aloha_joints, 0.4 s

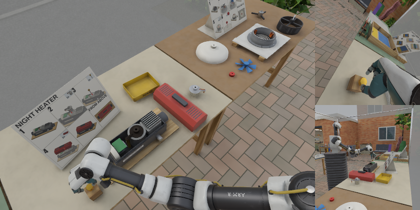R joints 50 -5 60 22 -81 -43, 653 -105 116, 0 0 -100, 67 74 0, 20, tips 15 23 124, 16 70 125, 7 45 63, -10 43 56, -22 42 51. Torso joints 358. Base. Camera 314 2 931, 19 -56 -80, -95 -31 -1
[0.874, -0.092, 1.042, 0.379, -1.413, -0.747, 0.21, 0.015, 0.023, 0.124, 0.016, 0.070, 0.125, 0.007, 0.045, 0.063, -0.010, 0.043, 0.056, -0.022, 0.042, 0.051, 0.358, 0.000, 0.000, 0.000]

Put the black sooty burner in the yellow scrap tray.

[0.821, -0.013, 1.290, 0.378, -1.557, -0.585, 0.29, 0.015, 0.017, 0.124, 0.015, 0.076, 0.125, 0.007, 0.044, 0.074, -0.010, 0.041, 0.061, -0.021, 0.039, 0.059, 0.358, 0.000, 0.000, -0.001]
